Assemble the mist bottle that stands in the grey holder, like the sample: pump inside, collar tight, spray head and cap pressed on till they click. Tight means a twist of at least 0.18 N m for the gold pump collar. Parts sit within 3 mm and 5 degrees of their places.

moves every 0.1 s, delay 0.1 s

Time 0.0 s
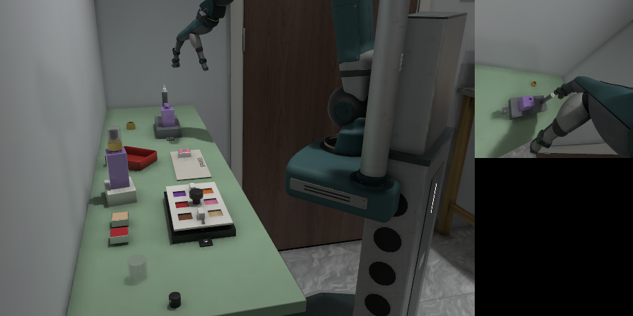C522 R464551570500600499418500557096t515488623i521606624m504606625e562482508

hold
Rm500498500
Ri498500500m500481499
Ri496500500m500456485
Ri495500500m501444462
Rm502457456
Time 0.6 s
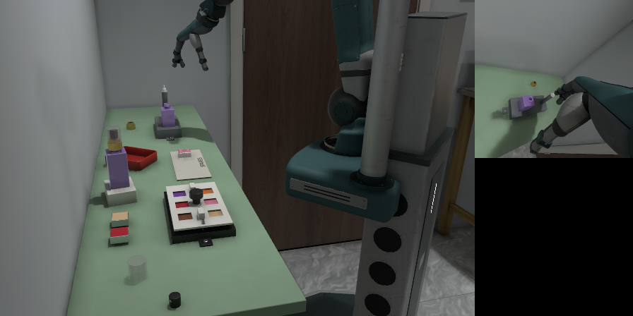C522 R464551570500600499418500557087t515488623i519605624m504574618e562482508

Ri498500500m502481467
Rm501495486
Rm501498493
Rt500501500i499499500m500500495
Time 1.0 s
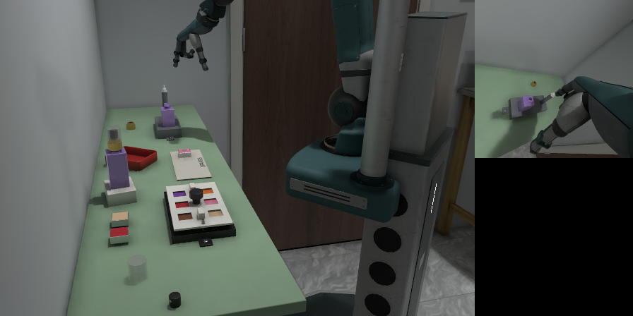C522 R464551570500600499418500557072t515488623i516605624m506544579e562482508

R499501501501499500500t500511501i499489501
R497502502502498500500t500514501
R494504505504495499500t500515501i500485501
R490504508506492498500t500513500i500487500
